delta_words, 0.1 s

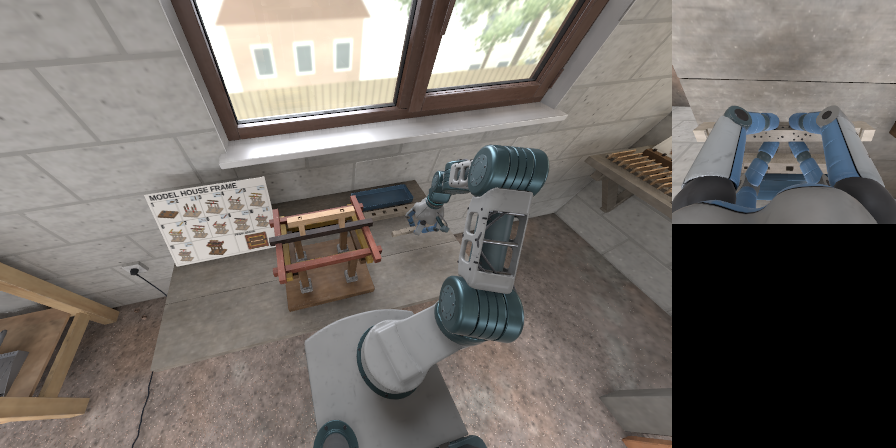R 340 731 560, -2 100 9, -87 -6 50, 26, tips 0 -22 157, 22 0 157, 0 23 157, -23 0 157. Base. Head -14 52. Camera 826, 0 78 62, 100 0 0

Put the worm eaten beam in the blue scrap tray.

R left 24 up 3 away 40 tipaway 1 cw 1 tipleft 1 close 15t500508497i488500495m500488495r513500494 B500500500 E500500
